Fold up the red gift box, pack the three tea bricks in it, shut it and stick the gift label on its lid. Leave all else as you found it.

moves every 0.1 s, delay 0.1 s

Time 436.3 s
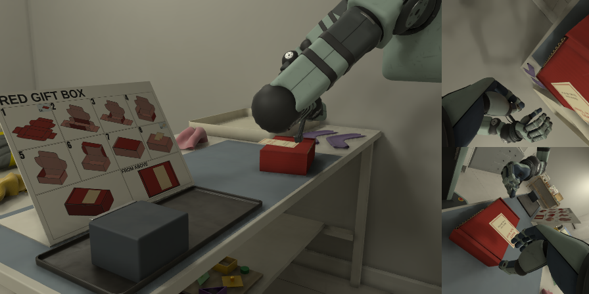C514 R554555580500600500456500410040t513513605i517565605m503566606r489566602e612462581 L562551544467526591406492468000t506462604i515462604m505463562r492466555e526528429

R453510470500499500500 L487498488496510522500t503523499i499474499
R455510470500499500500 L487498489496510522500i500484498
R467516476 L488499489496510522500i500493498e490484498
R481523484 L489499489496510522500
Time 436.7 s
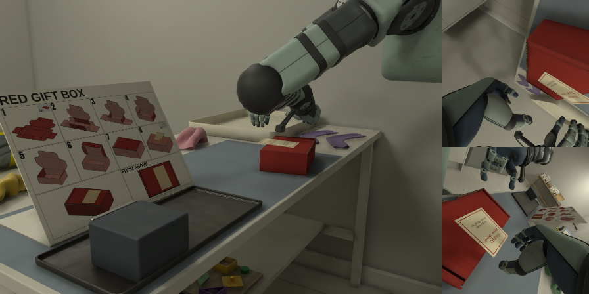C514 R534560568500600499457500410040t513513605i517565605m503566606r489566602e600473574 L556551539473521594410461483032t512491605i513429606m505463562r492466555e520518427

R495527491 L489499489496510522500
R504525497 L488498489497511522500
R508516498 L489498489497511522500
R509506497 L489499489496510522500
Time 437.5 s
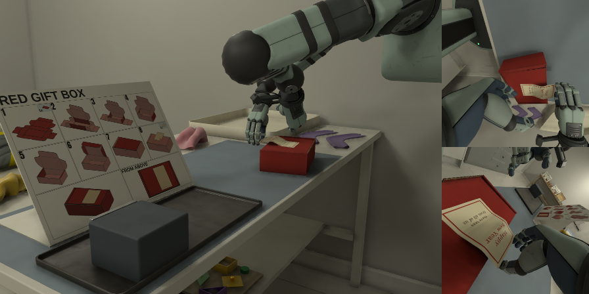C514 R533572562500600499457500410040t513513605i517565605m503566606r489566602e596482571 L546549529490519598452413512036t512494604i512428605m505463562r492466555e514505426

R506499498500499500500 L489498490497510521500e498494500
L488498489496509521500e498495500
L489498490497508519500
R502499500 L492499493498507516500
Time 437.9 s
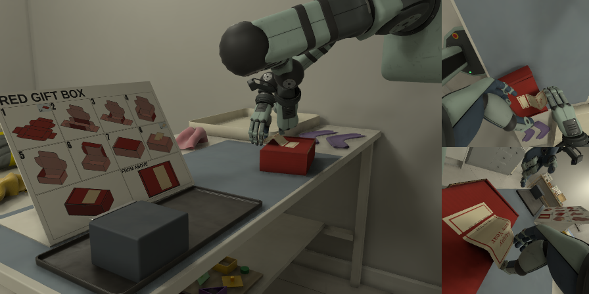C514 R535572562500600500458500409040t513513605i517565605m503566606r489566602e597480571 L541549525498522597484404522036t512494604i512428605m505463562r492466555e512502425

L497500496498504509500
L500499499499501503500
hold
hold
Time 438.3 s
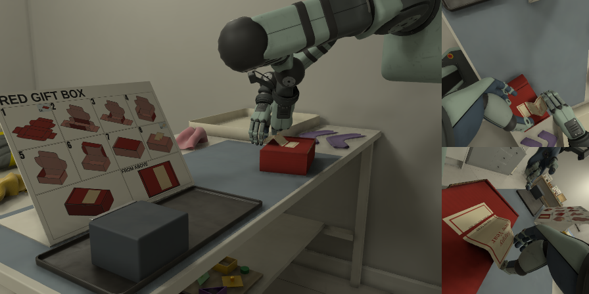C514 R535572562500600500458500409040t513513605i517565605m503566606r489566602e597480571 L538549523501525597500403525036t512494604i512428605m505463562r492466555e512501425

hold
hold
R494498502
R486498505500501500500t500498499i500501500m500501499r500501500
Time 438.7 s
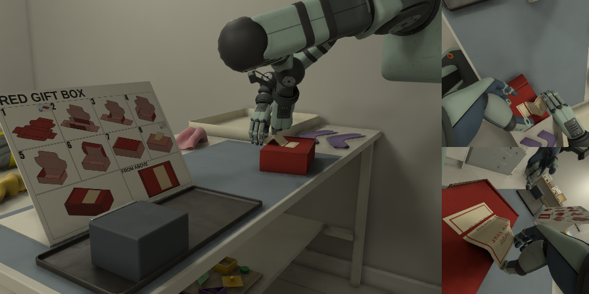C514 R535572562500600500458500409040t513513605i517565605m503566606r489566602e597480571 L538549523501525597500403525036t512494604i512428605m505463562r492466555e512501425

R486497505499507496500t500496499i500503500m500503499r500503500
R490497503498513493500m500503500
R495497502497518490500t500498500
R499497502496522488500r500501500
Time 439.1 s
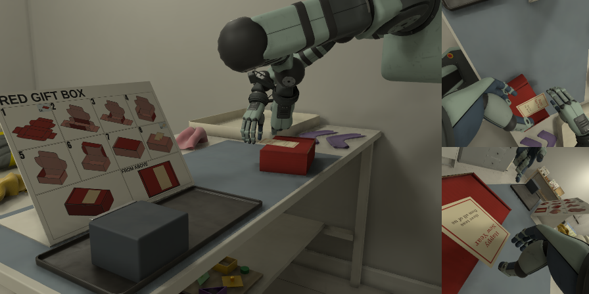C514 R529571563505600498449501414045t513511604i517568605m503568605r489568602e595485569 L538549523501525597500403525036t512494604i512428605m505463562r492466555e512501425

R501497501496524487500
R501498502496524487500
R500497502496524487500
R501497502495523486500
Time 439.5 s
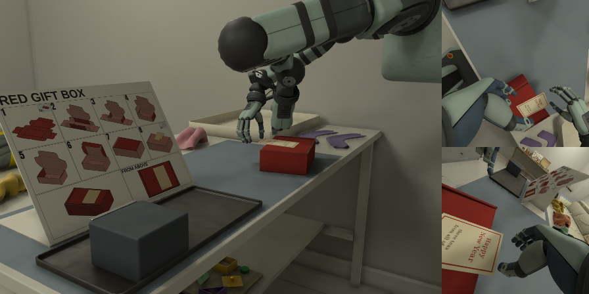C514 R529571564522597487424509435046t513510604i517568605m503569605r489569602e595485569 L538549523501525597500403525036t512494604i512428605m505463562r492466555e512501425

R501497502495523486500
R502498502496523487500
R502498502497524487500
R502498502496524487500
